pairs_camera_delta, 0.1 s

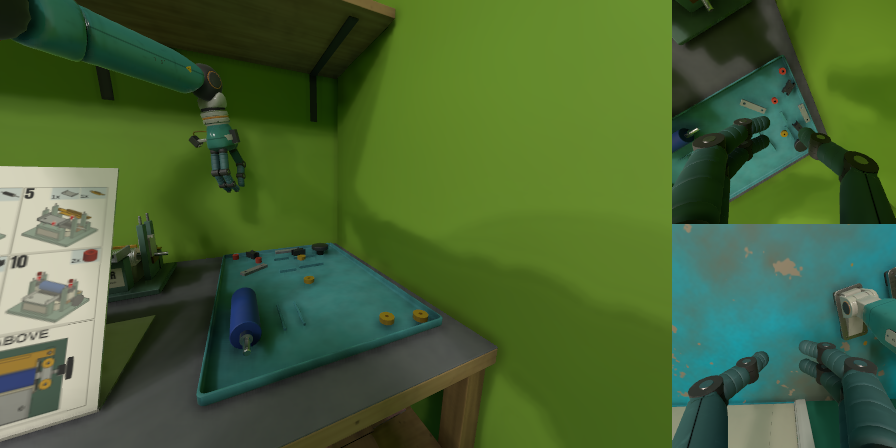R 99 777 -323, 0 98 19, -41 -17 90, 33, tips 0 -26 146, 12 24 147, -12 24 147. L -270 -109 607, 12 90 42, 11 -43 89, 31, tips 0 25 146, 12 -23 147, -12 -24 147. Base. Head 46 11. Camera 1048, 0 -98 -19

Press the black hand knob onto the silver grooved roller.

R: position x=+0 y=+0 z=+0 grip=+1 thumb thumb_x=+0 thumb_y=+0 thumb_z=+0 index index_x=+0 index_y=+0 index_z=+0 middle middle_x=+0 middle_y=+0 middle_z=+0 | L: position x=+51 y=+19 z=+28 rotation rx=+2.5 ry=-16.0 rz=-11.8 grip=+1 thumb thumb_x=+0 thumb_y=+1 thumb_z=+0 index index_x=+0 index_y=+0 index_z=+0 middle middle_x=+0 middle_y=+0 middle_z=+0 | base forward=+0 left=+0 turn_left=+0.0 | head pan=+0.0 tilt=-0.1
